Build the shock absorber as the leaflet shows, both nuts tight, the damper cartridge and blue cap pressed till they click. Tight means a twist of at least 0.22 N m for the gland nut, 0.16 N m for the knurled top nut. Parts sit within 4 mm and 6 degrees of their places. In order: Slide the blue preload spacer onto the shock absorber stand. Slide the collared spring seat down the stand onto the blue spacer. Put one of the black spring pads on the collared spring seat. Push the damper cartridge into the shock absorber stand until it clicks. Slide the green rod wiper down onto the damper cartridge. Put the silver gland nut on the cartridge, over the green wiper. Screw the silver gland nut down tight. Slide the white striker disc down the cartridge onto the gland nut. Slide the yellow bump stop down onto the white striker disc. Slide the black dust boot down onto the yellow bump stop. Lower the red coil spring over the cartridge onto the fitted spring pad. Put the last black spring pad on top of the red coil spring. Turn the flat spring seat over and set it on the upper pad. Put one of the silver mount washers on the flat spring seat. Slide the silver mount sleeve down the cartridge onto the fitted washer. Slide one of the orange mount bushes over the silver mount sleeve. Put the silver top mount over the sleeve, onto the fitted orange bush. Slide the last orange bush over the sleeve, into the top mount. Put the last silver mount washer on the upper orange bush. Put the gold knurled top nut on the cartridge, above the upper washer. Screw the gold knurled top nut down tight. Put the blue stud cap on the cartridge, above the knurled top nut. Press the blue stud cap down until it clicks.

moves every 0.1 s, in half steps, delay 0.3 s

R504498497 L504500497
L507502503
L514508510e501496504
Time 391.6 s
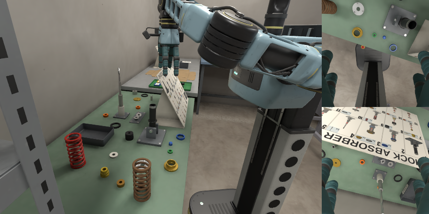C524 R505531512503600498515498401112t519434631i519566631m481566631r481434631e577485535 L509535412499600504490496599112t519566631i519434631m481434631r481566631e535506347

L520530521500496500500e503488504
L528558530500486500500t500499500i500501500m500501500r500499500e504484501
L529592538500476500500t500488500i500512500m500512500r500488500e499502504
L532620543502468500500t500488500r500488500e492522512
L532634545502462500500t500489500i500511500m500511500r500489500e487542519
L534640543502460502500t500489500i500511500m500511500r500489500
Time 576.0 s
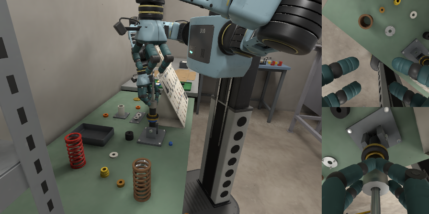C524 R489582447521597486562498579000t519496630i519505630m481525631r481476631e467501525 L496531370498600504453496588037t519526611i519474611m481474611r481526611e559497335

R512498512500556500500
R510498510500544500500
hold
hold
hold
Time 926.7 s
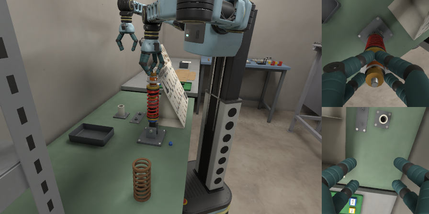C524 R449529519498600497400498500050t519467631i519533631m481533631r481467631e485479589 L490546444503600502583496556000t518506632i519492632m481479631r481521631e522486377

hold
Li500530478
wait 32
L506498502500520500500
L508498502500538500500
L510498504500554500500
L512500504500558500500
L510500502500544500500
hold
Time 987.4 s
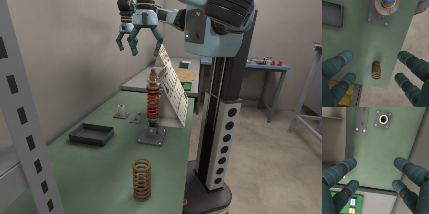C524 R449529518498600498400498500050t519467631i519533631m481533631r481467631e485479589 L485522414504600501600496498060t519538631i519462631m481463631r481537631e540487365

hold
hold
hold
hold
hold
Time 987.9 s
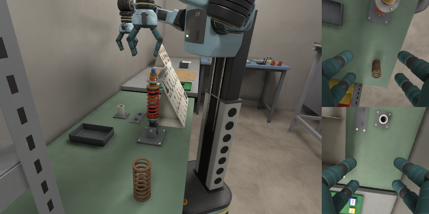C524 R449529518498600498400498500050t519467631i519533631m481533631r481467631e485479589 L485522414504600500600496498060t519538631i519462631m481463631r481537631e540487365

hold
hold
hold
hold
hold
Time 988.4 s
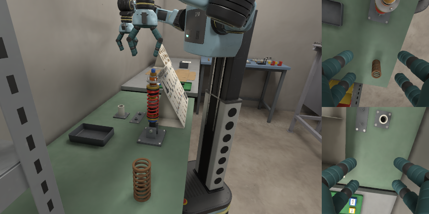C524 R449529518498600498400498500050t519467631i519533631m481533631r481467631e485479589 L485522414504600500600496498060t519538631i519462631m481463631r481537631e540487365

done
